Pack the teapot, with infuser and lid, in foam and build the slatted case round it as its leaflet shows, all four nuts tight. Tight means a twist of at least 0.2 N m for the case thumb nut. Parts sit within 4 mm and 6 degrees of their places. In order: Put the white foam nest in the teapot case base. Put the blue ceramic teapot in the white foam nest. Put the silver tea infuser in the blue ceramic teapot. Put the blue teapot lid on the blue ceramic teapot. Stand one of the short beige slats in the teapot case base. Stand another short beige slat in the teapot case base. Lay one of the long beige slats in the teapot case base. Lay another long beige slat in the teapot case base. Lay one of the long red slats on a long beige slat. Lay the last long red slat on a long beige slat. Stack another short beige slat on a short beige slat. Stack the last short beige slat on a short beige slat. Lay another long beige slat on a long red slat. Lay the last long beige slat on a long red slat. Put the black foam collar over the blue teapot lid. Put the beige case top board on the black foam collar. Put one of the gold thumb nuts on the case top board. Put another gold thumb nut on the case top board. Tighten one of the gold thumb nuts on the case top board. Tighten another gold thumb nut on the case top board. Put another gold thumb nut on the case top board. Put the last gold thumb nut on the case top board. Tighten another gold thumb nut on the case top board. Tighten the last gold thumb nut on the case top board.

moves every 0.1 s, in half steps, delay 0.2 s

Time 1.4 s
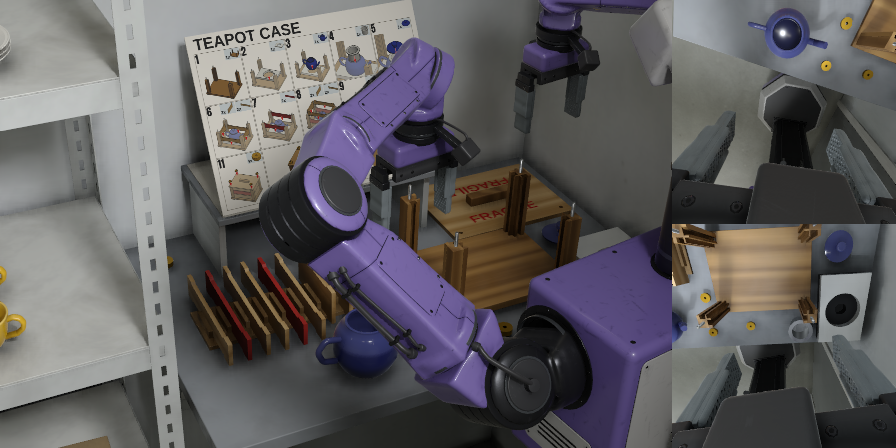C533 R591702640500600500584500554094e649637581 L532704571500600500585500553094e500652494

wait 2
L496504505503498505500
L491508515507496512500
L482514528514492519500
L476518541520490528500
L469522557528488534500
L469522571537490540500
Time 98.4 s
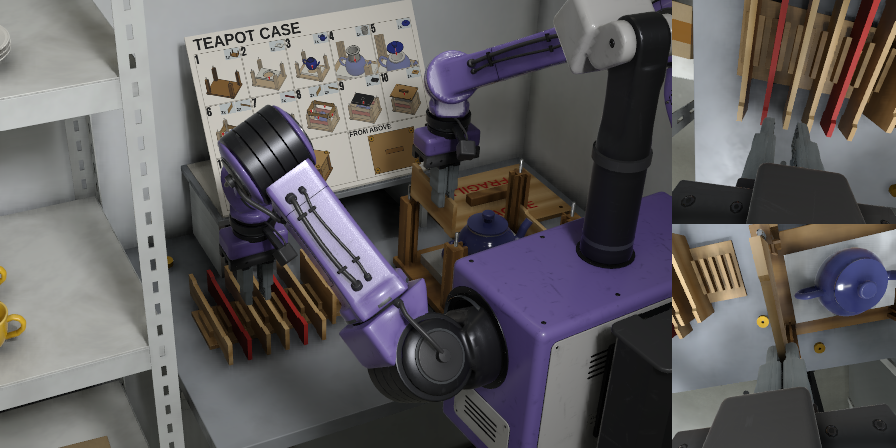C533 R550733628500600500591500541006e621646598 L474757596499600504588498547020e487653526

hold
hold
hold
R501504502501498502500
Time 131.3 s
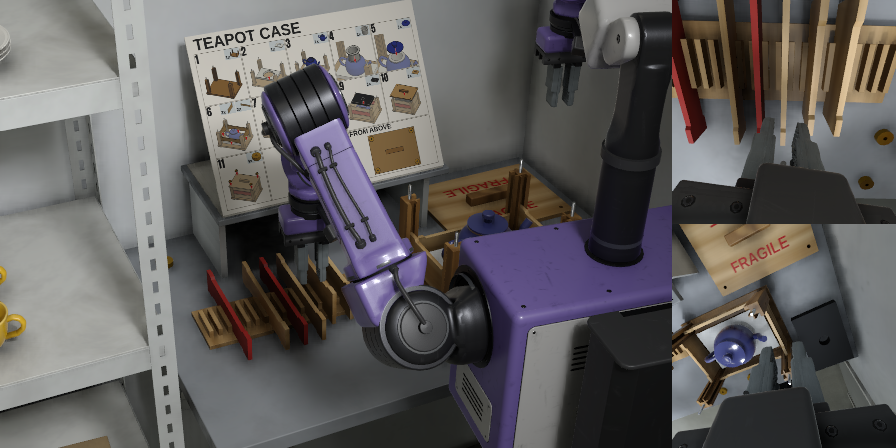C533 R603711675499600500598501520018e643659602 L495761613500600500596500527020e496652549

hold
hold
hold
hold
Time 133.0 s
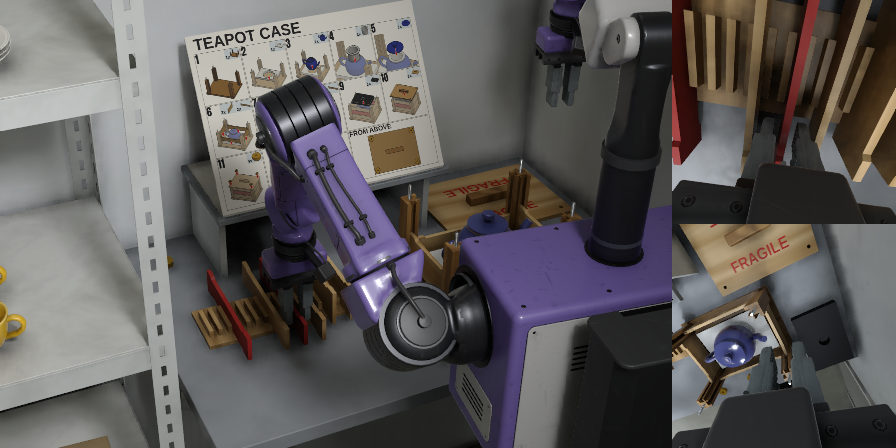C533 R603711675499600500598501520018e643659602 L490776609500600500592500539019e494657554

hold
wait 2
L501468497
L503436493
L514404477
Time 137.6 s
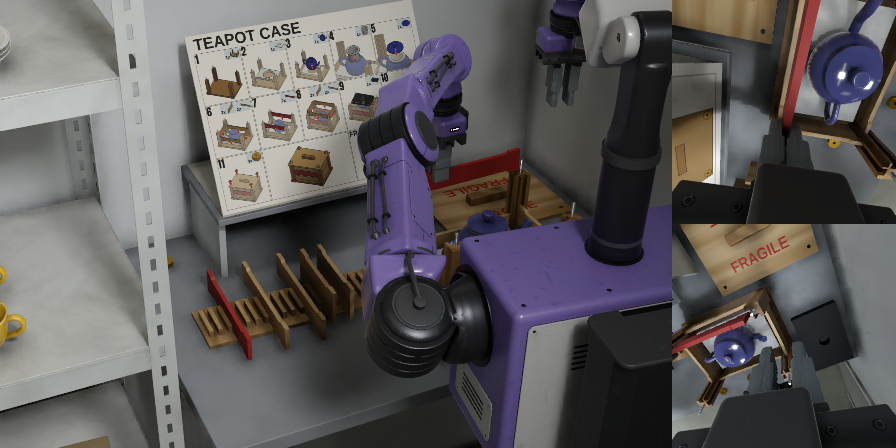C533 R603711675499600500598501520018e643659602 L551739659503600502541500409006e526678577

L493508497
L495508496498500501500
L497508499498500504500
L500512500497500507500
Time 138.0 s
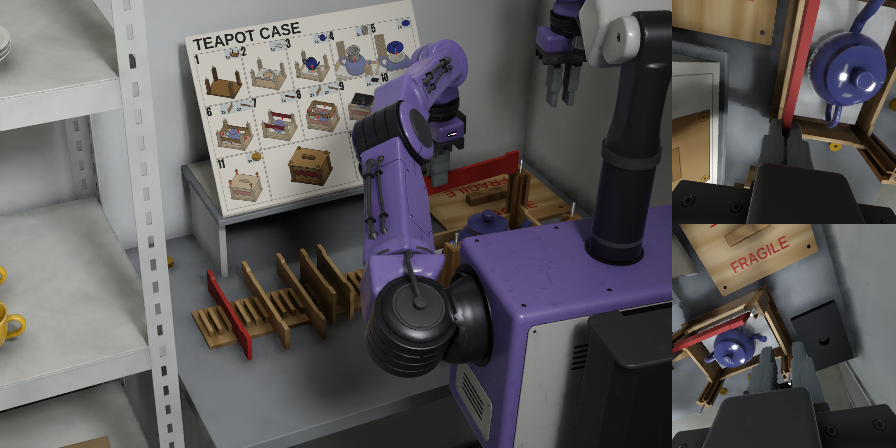C533 R603711675499600500598501520018e643659602 L550741658505600502541500409006e525677577

L500514500498500508500
hold
hold
L500502500498500501500
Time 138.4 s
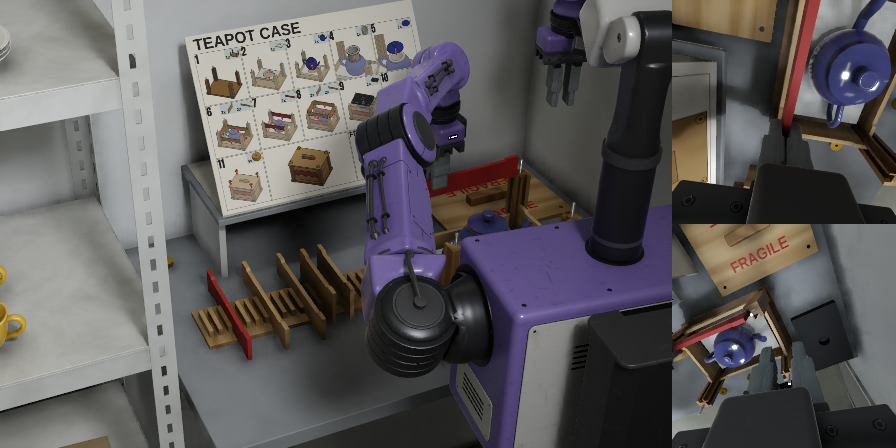C533 R603711675499600500598501520018e643659602 L550743659501600501541500409006e527679577

hold
hold
hold
hold
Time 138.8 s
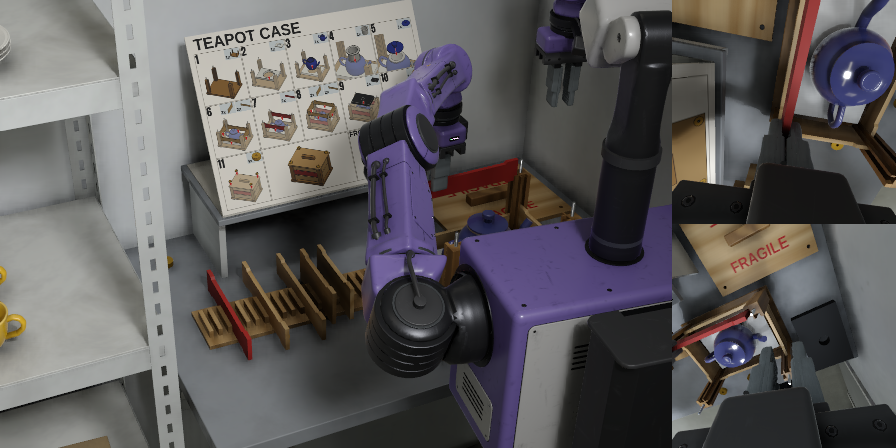C533 R603711675499600500598501520018e643659602 L550743659501600500541500409006e527680578

L499526498
L499554498
L499584498e492534510
L498594501e495542510
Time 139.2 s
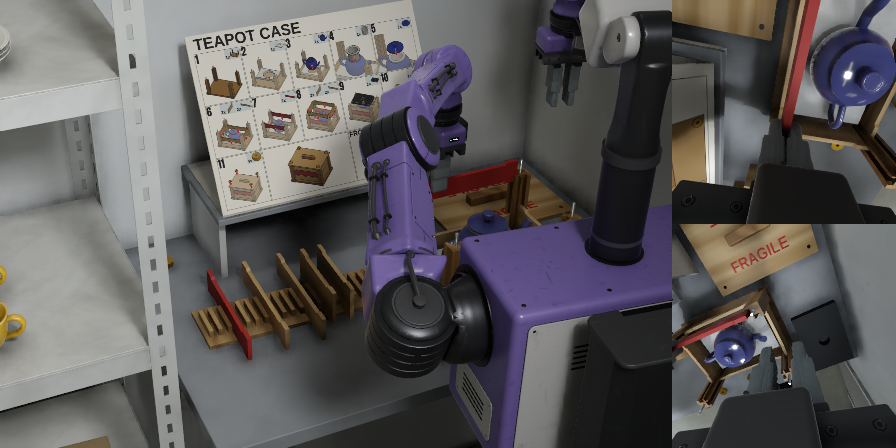C533 R603711675499600500598501520018e643659602 L550746658501600500541500409006e527680578

L497584499e496540512
L499564498e498528508
L499538498501500502500e499516503
hold
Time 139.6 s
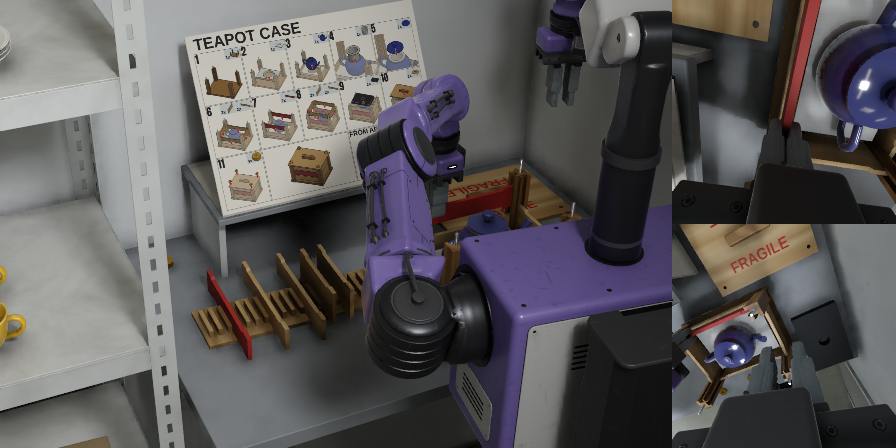C533 R603711675499600500598501520018e643659602 L550759659501600500541500409006e527686580

hold
hold
L499502498500500500514
L499502498500500500512
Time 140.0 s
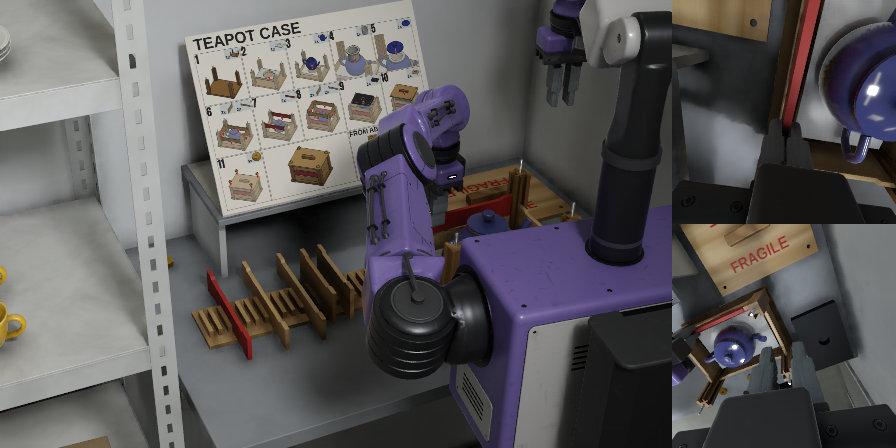C533 R603711675499600500598501520018e643659602 L550761658500600500541500409006e527687580

hold
hold
L500494500
L500468500
L497436499
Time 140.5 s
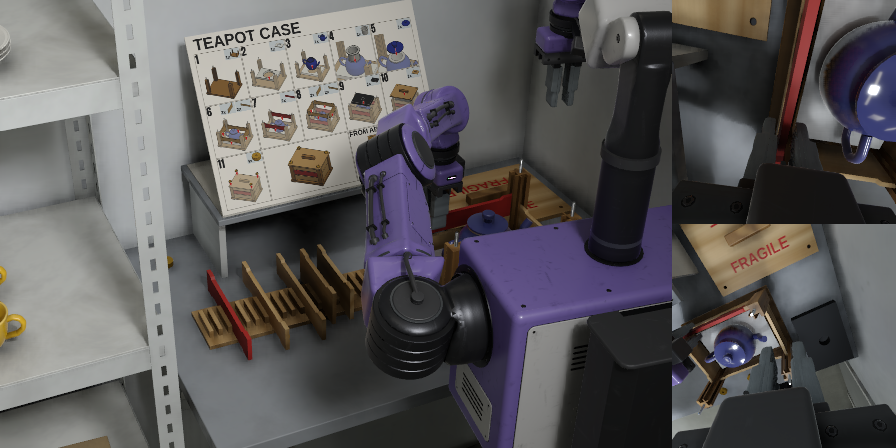C533 R603711675499600500598501520018e643659602 L550762658500600500541500409018e527687580

L492400495500496500500
L485378488500492500505
L471372476500482500500
L453382463500472500497
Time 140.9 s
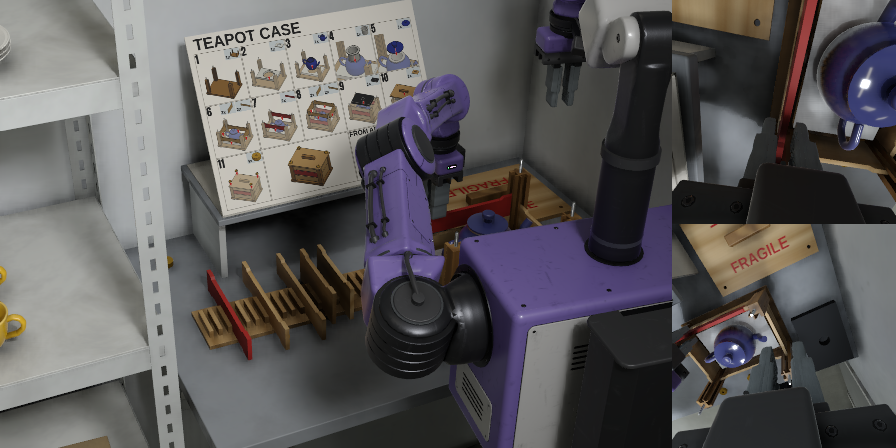C533 R603711675499600500598501520018e643659602 L549752658500600501542501409021e526681578

L432410448499462498500
L417444439499456498500
L410480431497450499500e423428442
L408508428497450499500
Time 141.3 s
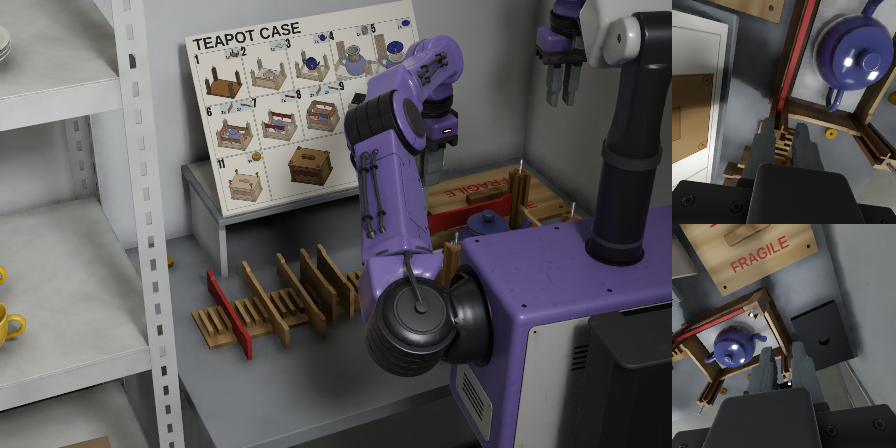C533 R603711675499600500598501520018e643659602 L542735653500600501554501416020e518666571

L409528430497448499500
L409540430498448501500
L409542430498448501500
L408544428498450501500
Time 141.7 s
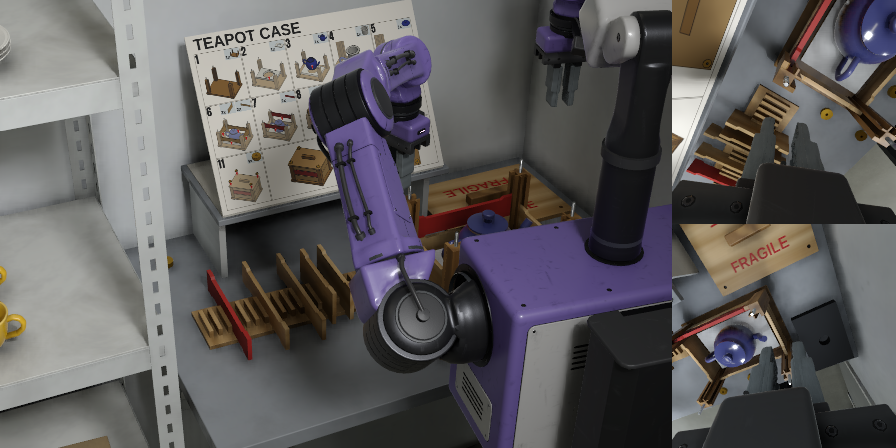C533 R603711675499600500598501520018e643659602 L528735642500600501575500433020e507658562

L406542429499450498500
L406544429499450498500
L405544432500448500500
L407546433500448500500
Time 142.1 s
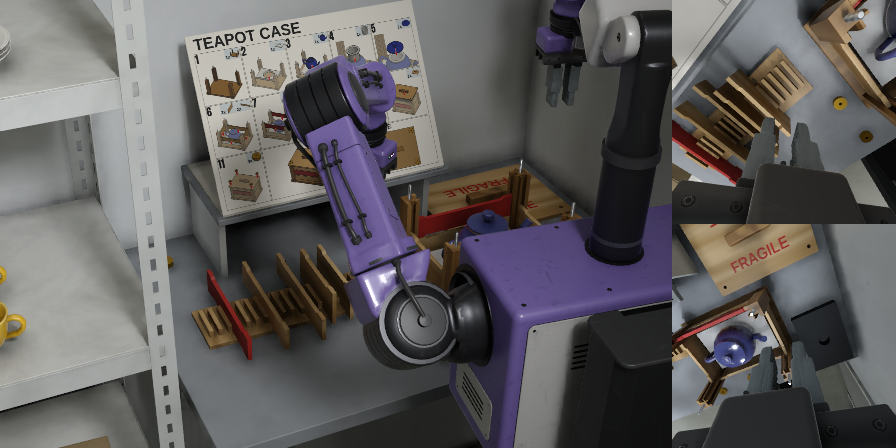C533 R603711675499600500598501520018e643659602 L516741633499600500588501453020e502654556

L407546433498450501500e462494462
L407546433498450501500
L407546433498450501500
L405546432500450500500
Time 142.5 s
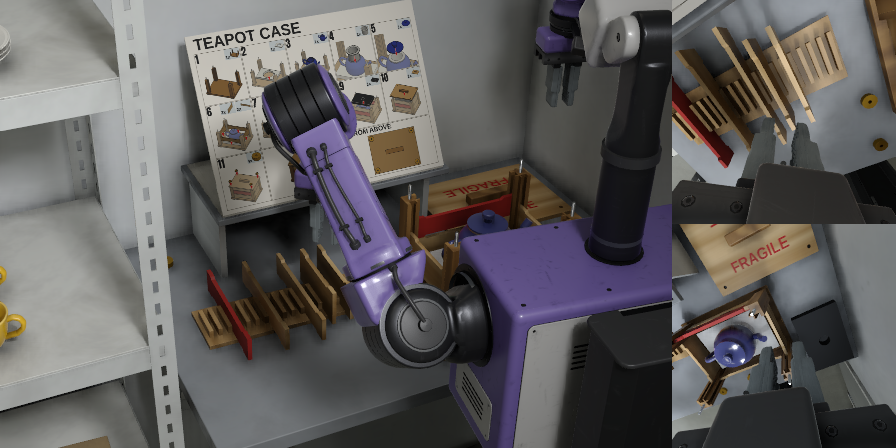C533 R603711675499600500598501520018e643659602 L499749621500600500598500482020e494652548

L407546431500450500500
L407546431500448500500
L410552431500450500500
L412558435500450500500
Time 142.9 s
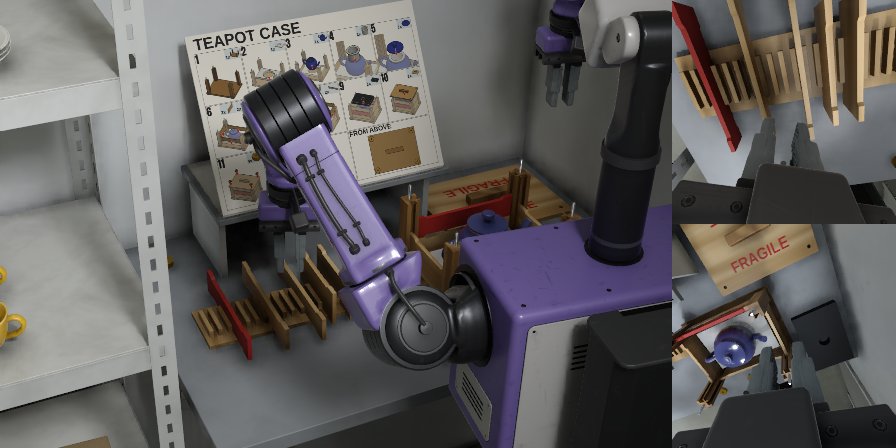C533 R603711675499600500598501520018e643659602 L486755612500600500600500506020e490651544

L426562445500460500500
L442560456498468501500
L464544473
hold
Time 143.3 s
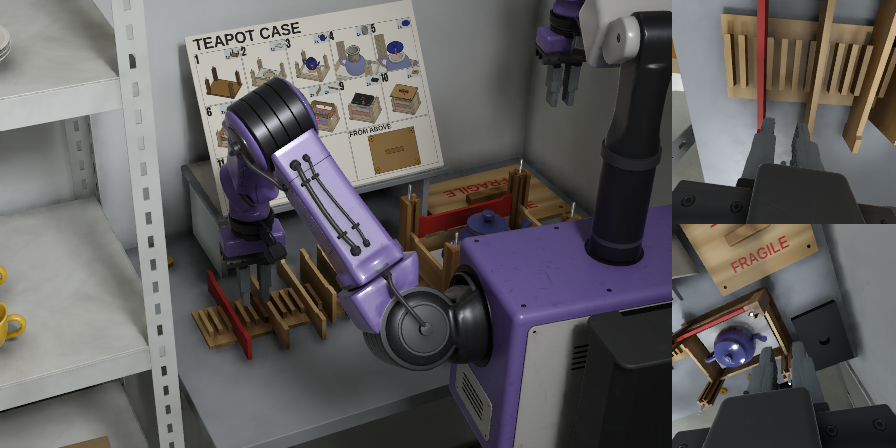C533 R603711675499600500598501520018e643659602 L471765601500600500594499534020e485654542

hold
L499502498
hold
hold
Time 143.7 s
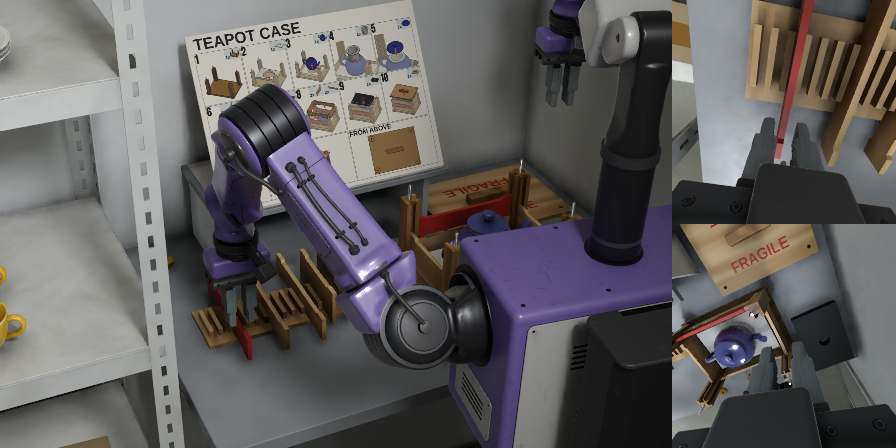C533 R603711675499600500598501520018e643659602 L468770599500600500592500539020e484655542

L500514500
L499528503502500499500
L499536503e486524511
L499536503
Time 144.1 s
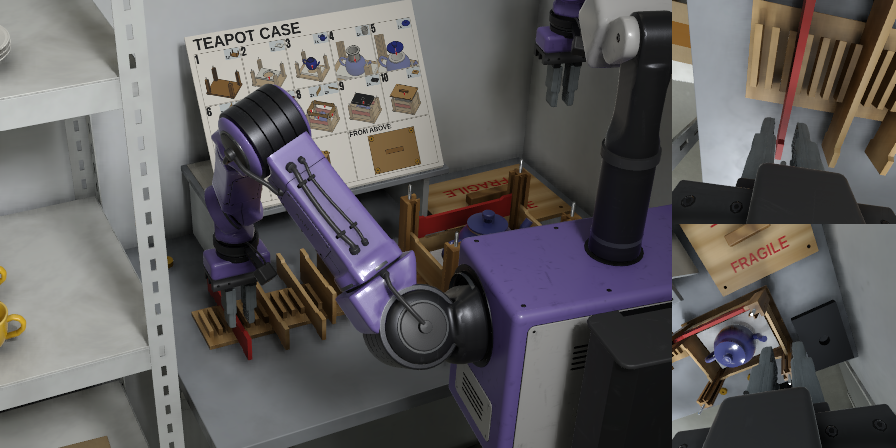C533 R603711675499600500598501520018e643659602 L468771599500600500592500539020e484656543

L500526500
L502518499
hold
hold
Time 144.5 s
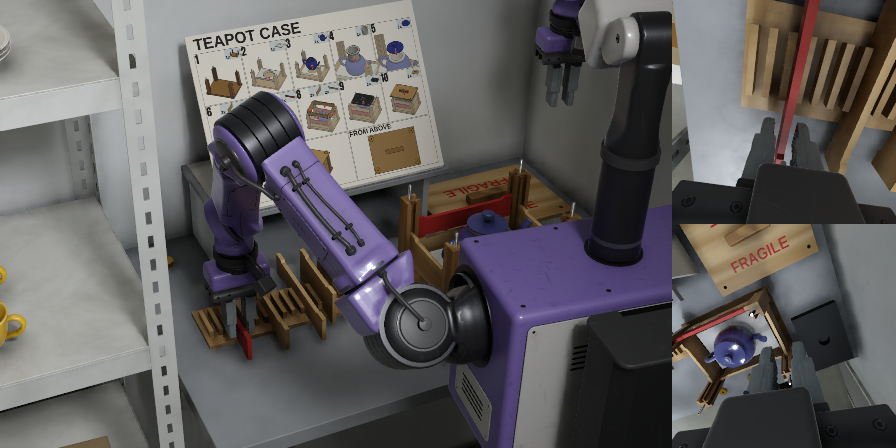C533 R603711675499600500598501520018e643659602 L468776599500600500592500539020e483658544

hold
L500500500500500500480
hold
hold
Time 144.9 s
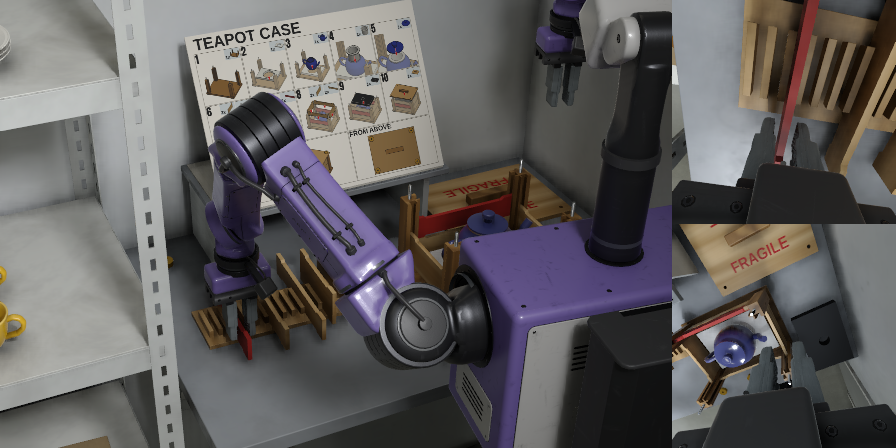C533 R603711675499600500598501520018e643659602 L468777599500600500592500539007e483659545

hold
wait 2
L500468500
L503436498
L513406480
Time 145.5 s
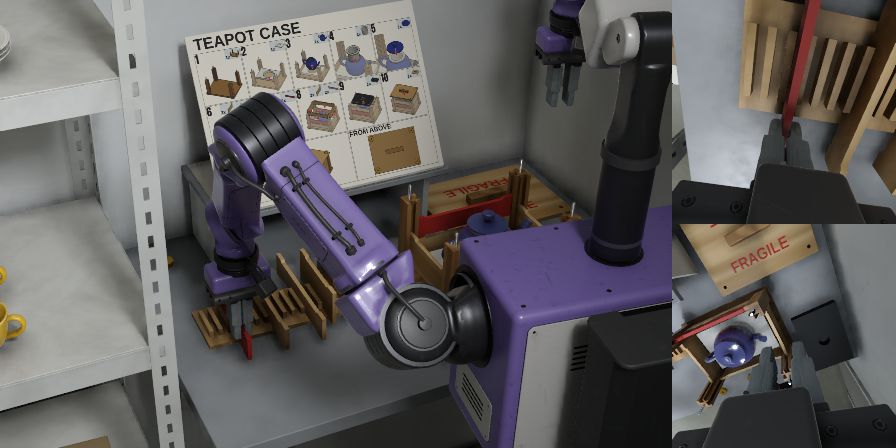C533 R603711675499600500598501520018e643659602 L468776599500600500592500539006e483659545

L527394457500502500500
L547394443498510501500
L566400440497522499500
L585414459497534499500e534446427
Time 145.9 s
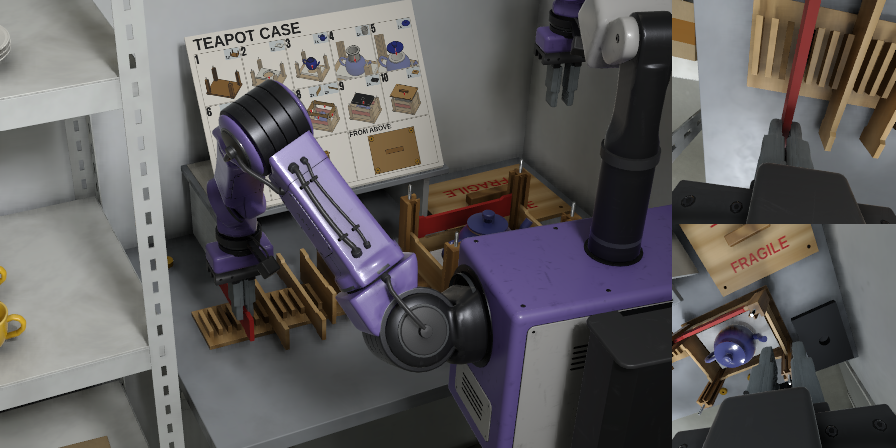C533 R603711675499600500598501520018e643659602 L471761595500600501592500538006e487649535

L597428482497544499500e530462446
L604440508497548499500e525476472
L609446527499550498500
L610448537499552498500
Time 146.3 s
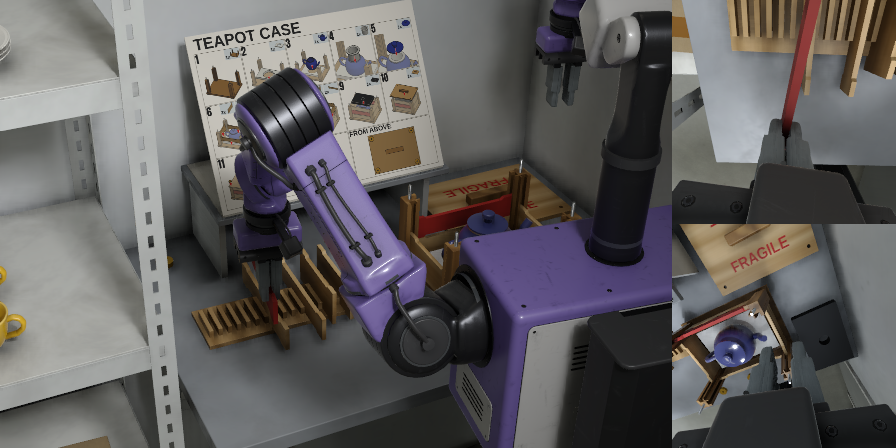C533 R603711675499600500598501520018e643659602 L485749590500600500598500519006e492641525

L611450542500552500500
L609450543500552500500
L607450544500552500500
L609448543499552498500
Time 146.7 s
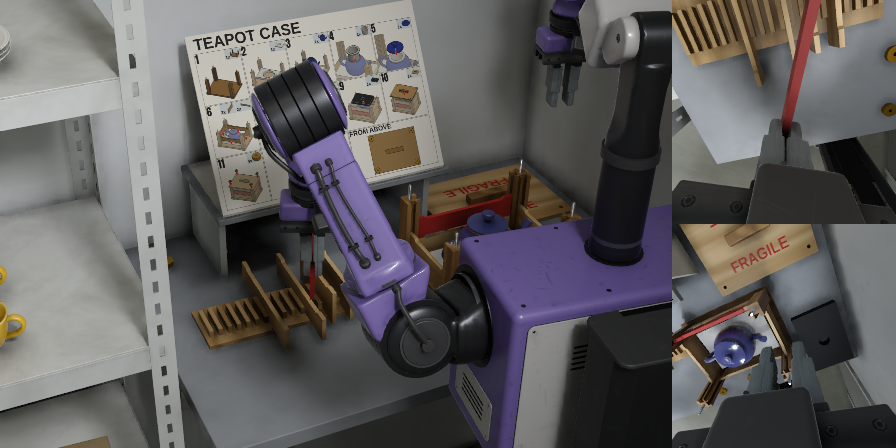C533 R603711675499600500598501520018e643659602 L502741596499600500600501492006e497639526

L610450544499552498500e519500531
L611450542499552498500
L609452543501552497500
L607450544502552499500
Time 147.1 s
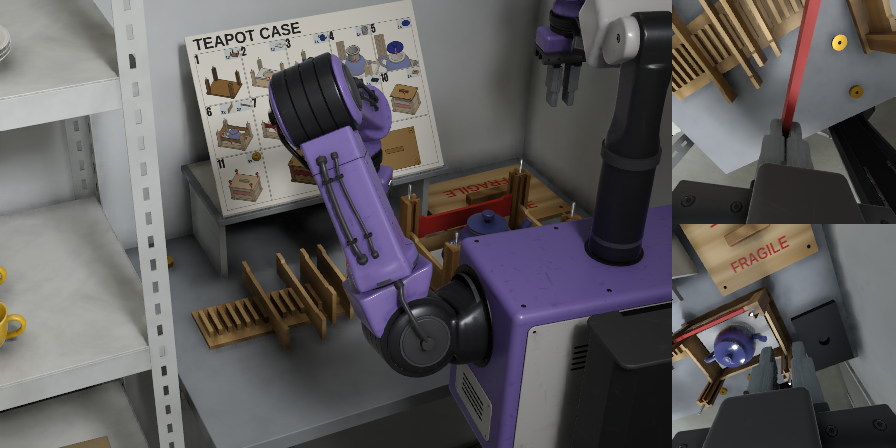C533 R603711675499600500598501520018e643659602 L519733603499600499594500465006e501639531

L607452544502550499500
L609456545500550500500
L611462546500550500500
L610470544500552500500
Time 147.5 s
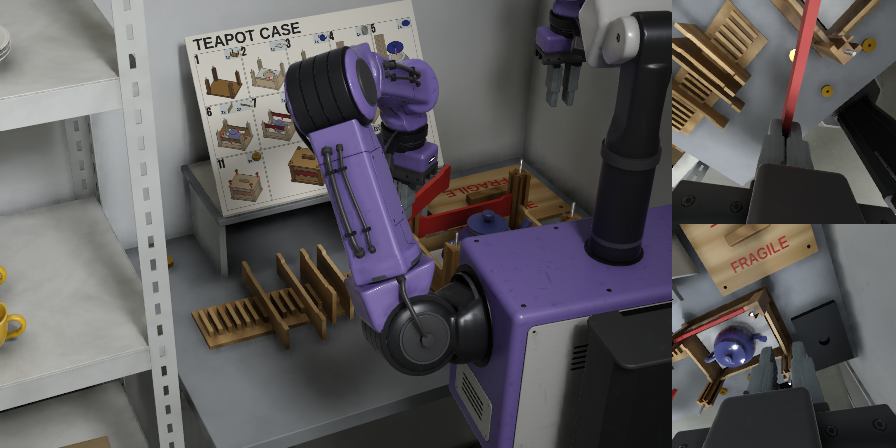C533 R603711675499600500598501520018e643659602 L535725610499600500580500441006e506639538

L612478543501552497500
L609492543501552497500
L608508541501550497500e546534566
L596542537502544499500e542540568
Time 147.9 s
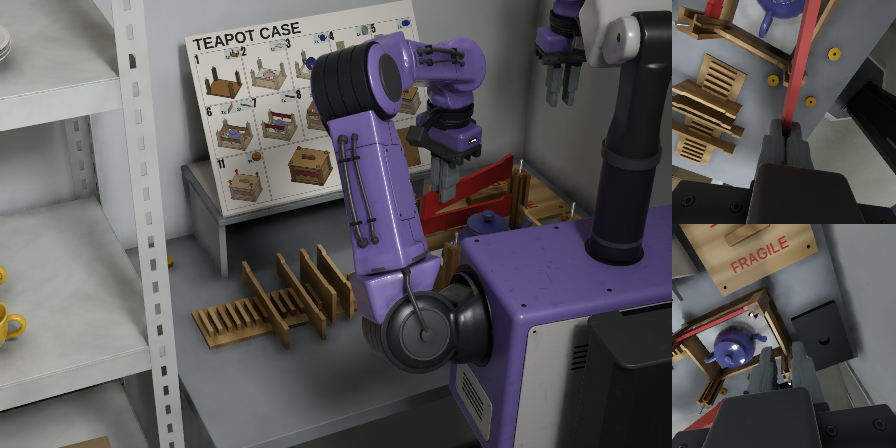C533 R603711675499600500598501520018e643659602 L552721617499600499561500421006e514642547

L580574530502538499500
L553590521
L528588511502514499500
L509562504
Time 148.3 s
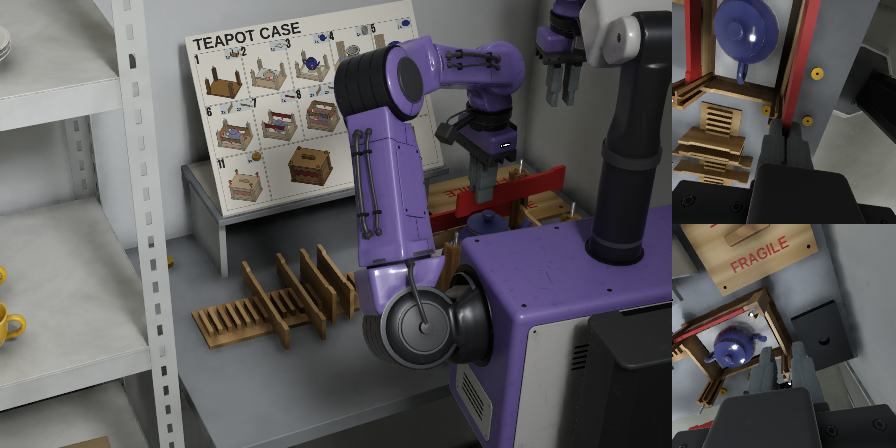C533 R603711675499600500598501520018e643659602 L566730622499600499542500409006e520648557

hold
hold
hold
hold
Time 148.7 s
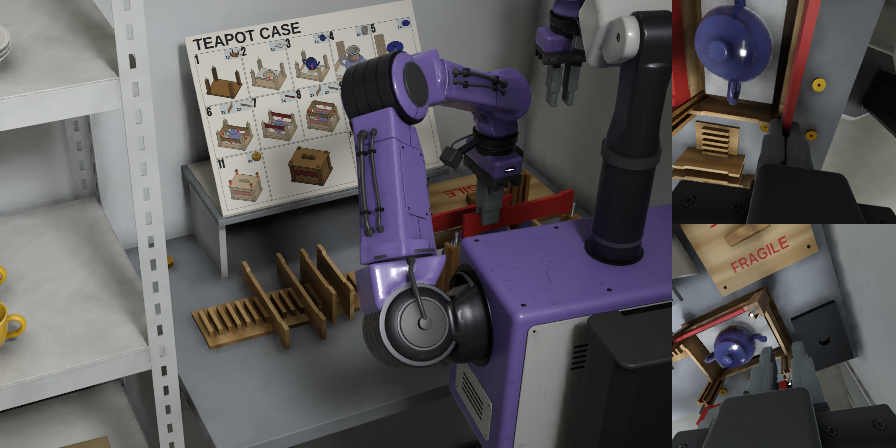C533 R603711675499600500598501520018e643659602 L567737622500600500540500408006e521651560

hold
L498506501501498494500
L498510501502498492500
L497514499504498491500
L497516499503500493500
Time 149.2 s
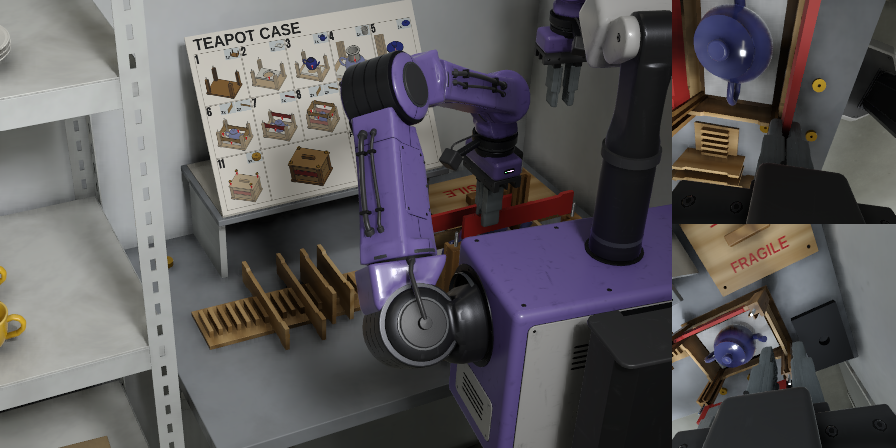C533 R603711675499600500598501520018e643659602 L567738622501600500541500409006e520651560

L497516499
L497514499501500497500
L496510498
L494508499
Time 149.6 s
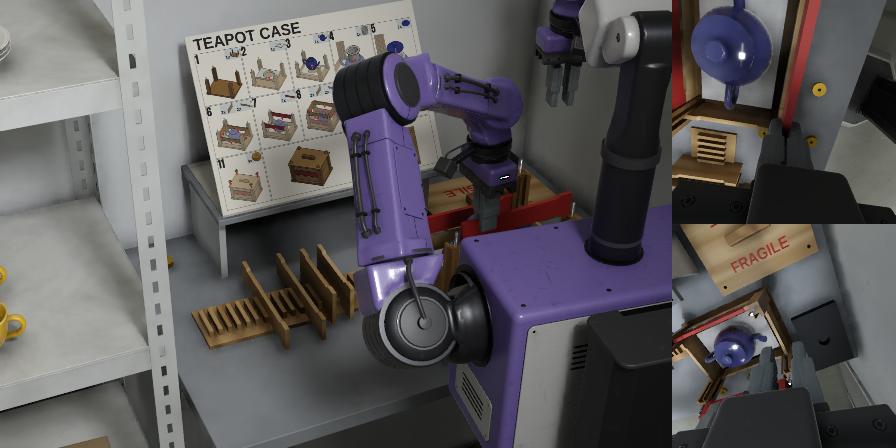C533 R603711675499600500598501520018e643659602 L567741622504600502541500409006e518652560

L494506499501500502500
L497508499499500503500
L497510499497500507500
L500512500495500508500
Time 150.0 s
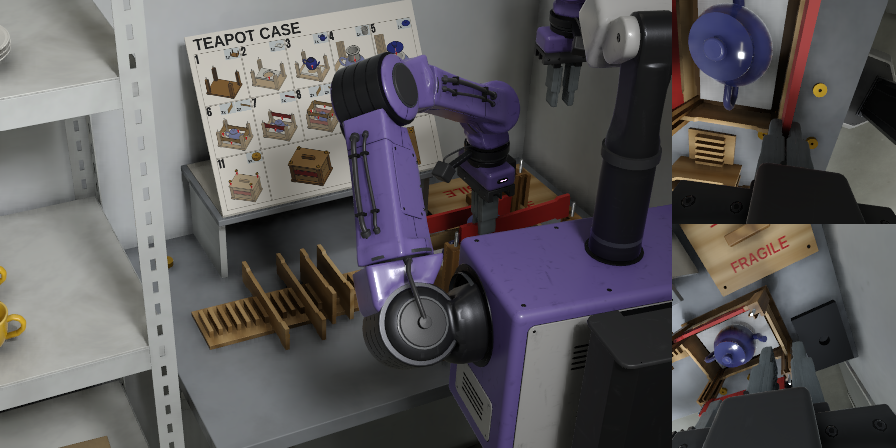C533 R603711675499600500598501520018e643659602 L566742622505600502541500409006e518652560

L497510499497500507500
hold
L497502499
hold
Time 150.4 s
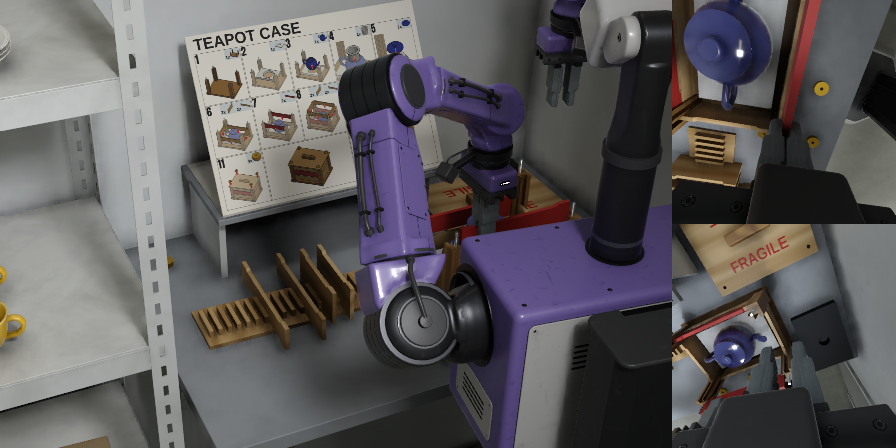C533 R603711675499600500598501520018e643659602 L567743622501600500541500409006e520652561

hold
L497530499
L498560501
L500588500
L500598500
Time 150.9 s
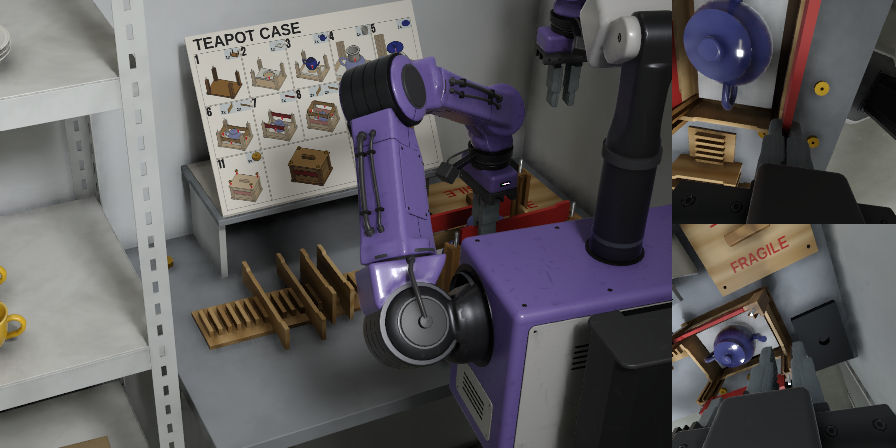C533 R603711675499600500598501520018e643659602 L567745622501600500541500409006e521653562

L500584500
L500564500
L500538500
hold
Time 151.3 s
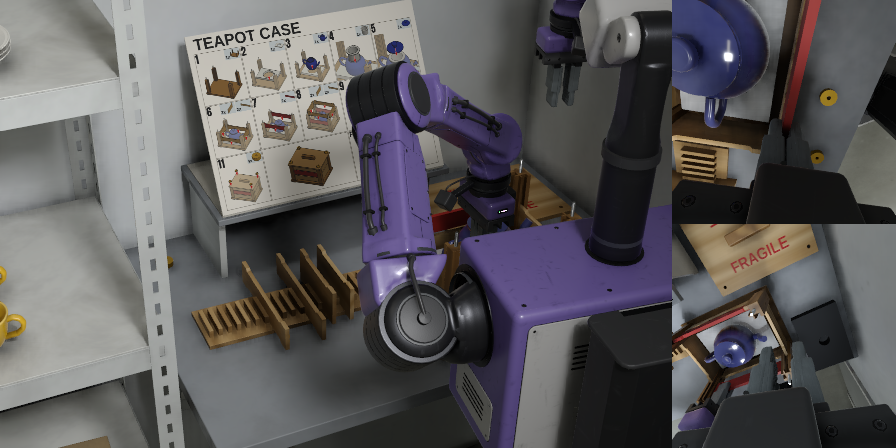C533 R603711675499600500598501520018e643659602 L567757622501600500541500409006e523658566

hold
L500504500500500500500
hold
hold
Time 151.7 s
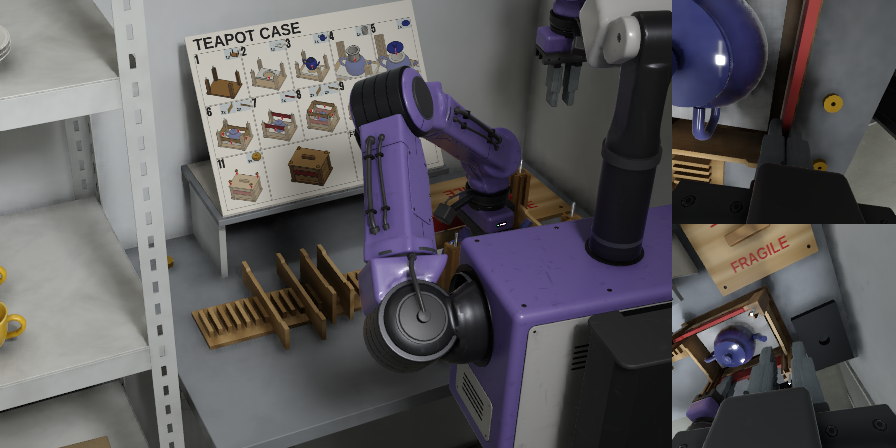C533 R603711675499600500598501520018e643659602 L567762622500600500541500409006e524660567

L500504500500500500514
L500504500500500500512
L500500500
hold
R495500496500500500505 L499492498
